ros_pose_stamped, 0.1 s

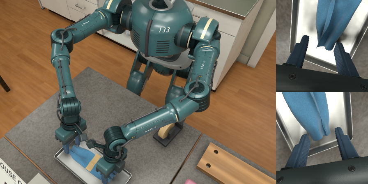R 631 -88 43, 28 -2 -96, 95 -14 28, 46. L 658 108 42, 28 -4 -96, -95 14 -28, 46. Base. Camera 848 338 877, -55 -30 -78, -47 88 -1
right_pose: {position: {x: 0.6312, y: -0.0876, z: 0.0427}, orientation: {x: 0.747, y: 0.649, z: 0.099, w: 0.102}}
right_gripper: {position: 0.0459}
left_pose: {position: {x: 0.6577, y: 0.1075, z: 0.0418}, orientation: {x: -0.648, y: 0.748, z: -0.107, w: 0.093}}
left_gripper: {position: 0.0458}
base: {forward: 0.0000, left: 0.0000, turn_left: 0.000}

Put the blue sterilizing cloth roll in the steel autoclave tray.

right_pose: {position: {x: 0.6236, y: -0.0964, z: 0.0718}, orientation: {x: 0.748, y: 0.650, z: 0.096, w: 0.097}}
left_pose: {position: {x: 0.6535, y: 0.1177, z: 0.0708}, orientation: {x: -0.648, y: 0.749, z: -0.101, w: 0.090}}
base: {forward: -0.0001, left: 0.0001, turn_left: 0.000}
